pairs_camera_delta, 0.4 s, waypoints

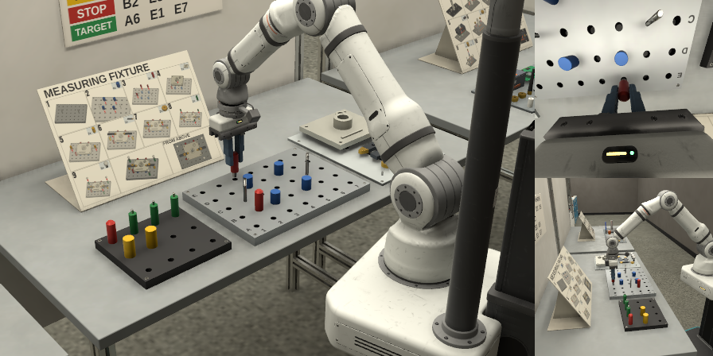R -81 -48 1897, 1 88 47, -75 32 -58, 19. Camera 949, 0 -88 -48

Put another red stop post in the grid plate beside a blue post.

position x=+0 y=+4 z=+2 rotation rx=+0.0 ry=+0.0 rz=+0.1 grip=-19
